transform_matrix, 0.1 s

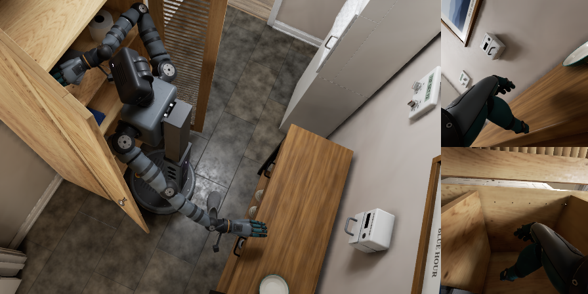R 399 77 1234, 81 31 -49, -15 93 34, 88, tips 15 -5 124, 21 99 126, 4 98 125, -12 99 122, -28 99 105. L -604 218 880, -66 -31 -68, 68 12 -72, 88, tips 15 4 125, 21 -99 126, 4 -98 125, -12 -99 122, -28 -99 105. Camera -346 549 2402, 4 -39 -92, -91 -39 13
right matrix: -0.564 -0.152 0.811 0.399 0.199 0.929 0.312 0.077 -0.801 0.338 -0.494 1.234; gripper: 0.088; thumb: 0.015 -0.005 0.124; index: 0.021 0.099 0.126; middle: 0.004 0.098 0.125; ring: -0.012 0.099 0.122; little: -0.028 0.099 0.105
left matrix: -0.303 0.685 -0.662 -0.604 0.943 0.118 -0.310 0.218 -0.134 -0.719 -0.682 0.880; gripper: 0.088; thumb: 0.015 0.004 0.125; index: 0.021 -0.099 0.126; middle: 0.004 -0.098 0.125; ring: -0.012 -0.099 0.122; little: -0.028 -0.099 0.105

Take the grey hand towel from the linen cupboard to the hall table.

right matrix: -0.632 -0.020 0.774 0.405 0.277 0.927 0.251 0.068 -0.723 0.374 -0.581 1.228; gripper: 0.089; index: 0.021 0.099 0.125; middle: 0.004 0.099 0.125; little: -0.028 0.100 0.105
left matrix: -0.304 0.685 -0.662 -0.604 0.943 0.118 -0.310 0.218 -0.134 -0.719 -0.682 0.881; thumb: 0.015 0.005 0.125; index: 0.021 -0.098 0.125; little: -0.028 -0.100 0.105
